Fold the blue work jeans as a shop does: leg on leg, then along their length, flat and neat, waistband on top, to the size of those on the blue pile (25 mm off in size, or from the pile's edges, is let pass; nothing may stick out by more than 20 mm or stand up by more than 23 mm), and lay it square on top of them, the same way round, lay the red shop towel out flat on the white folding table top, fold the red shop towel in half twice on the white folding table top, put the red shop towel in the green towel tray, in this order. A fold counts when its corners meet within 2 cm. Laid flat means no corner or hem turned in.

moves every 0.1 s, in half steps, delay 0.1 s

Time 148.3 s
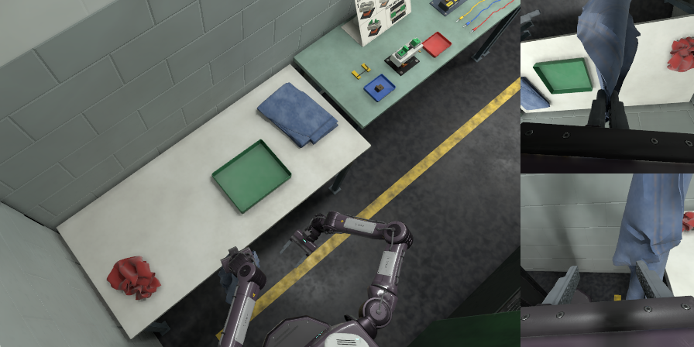C568 R533974338437541434428500569077e631894345 L478909331485594532410500457005e476831233

hold
hold
hold
hold
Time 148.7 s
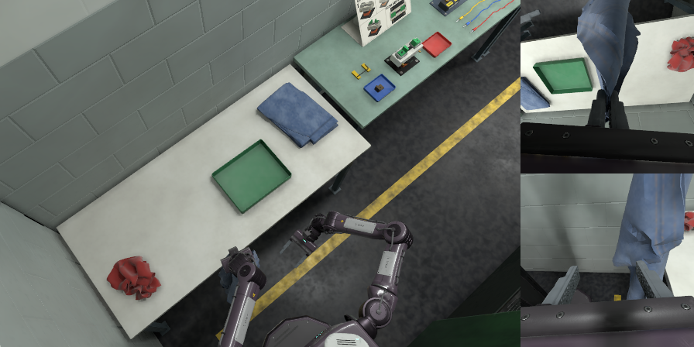C568 R533974338437541434428500569077e631894345 L478909331485594532410500457005e476831233

hold
hold
hold
hold
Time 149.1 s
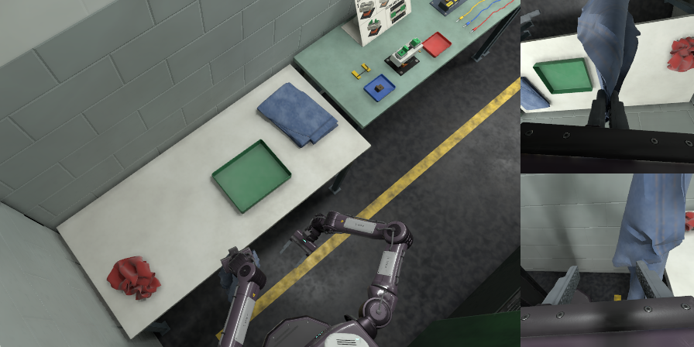C568 R533974338437541434428500569077e631894345 L478909331485594532410500457005e476831233

hold
hold
hold
hold
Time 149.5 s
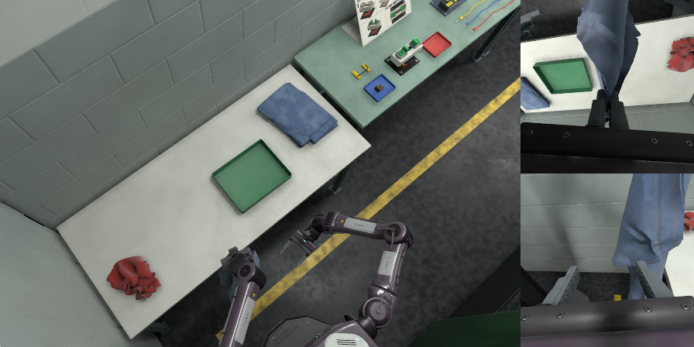C568 R533974338437541434428500569077e631894345 L478909331485594532410500457005e476831233

hold
hold
hold
hold
